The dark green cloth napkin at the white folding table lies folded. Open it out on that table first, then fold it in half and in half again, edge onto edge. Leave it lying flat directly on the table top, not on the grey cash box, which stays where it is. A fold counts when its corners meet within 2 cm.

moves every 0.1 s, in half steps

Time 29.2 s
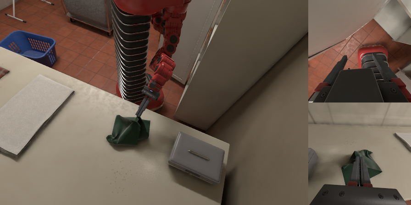C558 R500679340454551428416500554002e527679422 L585756607500600500538500407080e570693561

R408452570491522506500e439486541
R404458569493522506500e426474548
R402470568495522503500e422470555
R401478566496522503500e424472555 Le500502502
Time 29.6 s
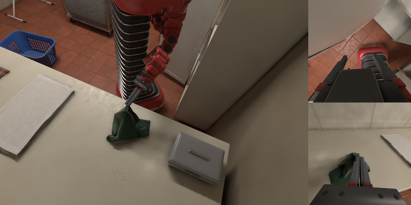C558 R486674350444547431423500563002e517677429 L585756607500600500538500407080e570693561

R408484560496520503500e436480548 Le500502502
R434488545
R461494527
R481496514500504500500
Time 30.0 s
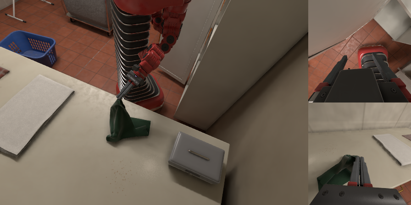C558 R476672356439545435427500568002e509674435 L584756607500600500538500407080e569694561

hold
R496498503500502500500
hold
hold
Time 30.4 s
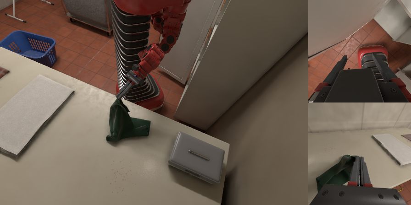C558 R476672357439546436428500569002e509674435 L585756607500600500538500407080e569694561

hold
hold
hold
hold
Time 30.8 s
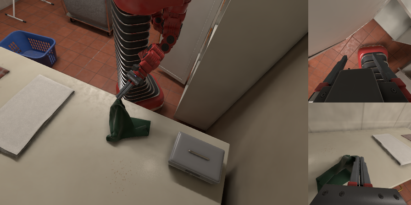C558 R476672357438545436428500569002e509674435 L585756607500600500538500407080e569694561

hold
hold
hold
hold
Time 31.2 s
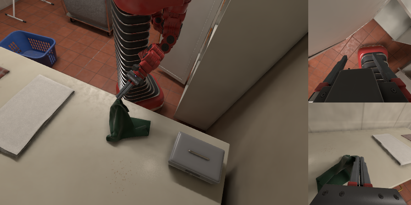C558 R476672357439545436428500569002e509674435 L585756607500600500538500407080e569694561

hold
hold
hold
hold
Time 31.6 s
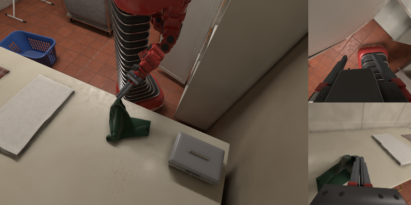C558 R476672357439545436428500569002e509674435 L585756607500600500538500407080e569694561

hold
hold
hold
hold
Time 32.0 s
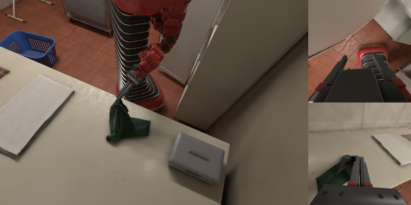C558 R476672357439545436428500569002e509674435 L585756607500600500538500407080e569694561

hold
hold
hold
hold
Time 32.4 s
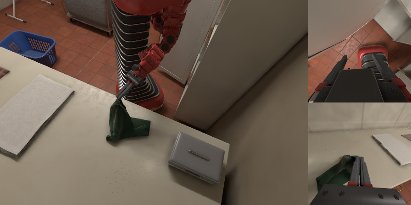C558 R476672357439545436428500569002e509674435 L585756607500600500538500407080e569694561

hold
hold
hold
hold
